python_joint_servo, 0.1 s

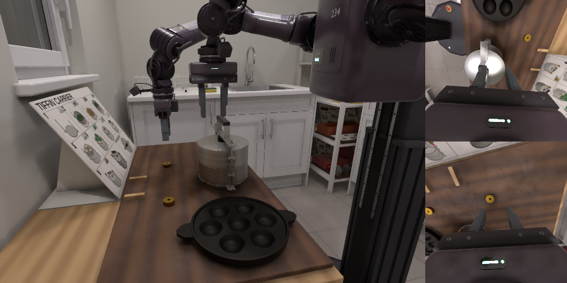R joints 105 11 -124 68 -67 25 -38, 585 -100 898, -1 0 -100, 9 -100 0, 46. L joints 125 20 -115 109 -68 27 99, 429 53 1000, 0 0 -100, 98 20 0, 41. Torso joints 706. Base. Camera 428 645 1115, 1 -95 -31, -100 0 -2
right.servo_j([1.833, 0.198, -2.157, 1.190, -1.164, 0.432, -0.658])
right.gripper.move(0.046)
left.servo_j([2.184, 0.352, -2.010, 1.910, -1.182, 0.464, 1.727])
left.gripper.move(0.041)
torso.move(0.706)
base.move(0.000, 0.000, 0.000)

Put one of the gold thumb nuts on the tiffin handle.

right.servo_j([1.766, 0.142, -2.167, 1.128, -1.125, 0.410, -0.641])
left.servo_j([2.139, 0.384, -2.109, 1.817, -1.148, 0.426, 1.587])
left.gripper.move(0.047)
